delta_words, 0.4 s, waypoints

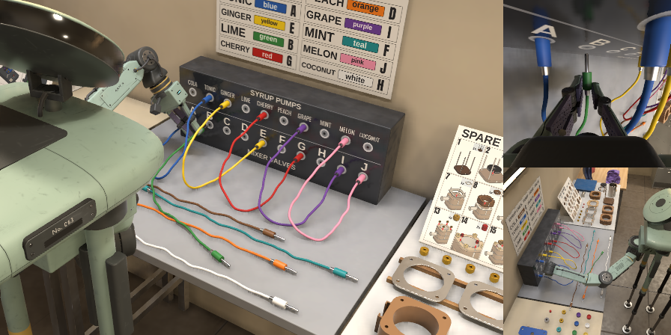R -131 837 1558, 59 80 -8, 70 -56 -44, 15. Base. Camera 923, 2 52 85, 100 -4 0

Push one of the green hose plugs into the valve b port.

R right 6 down 2 away 8 close 15 B501500500
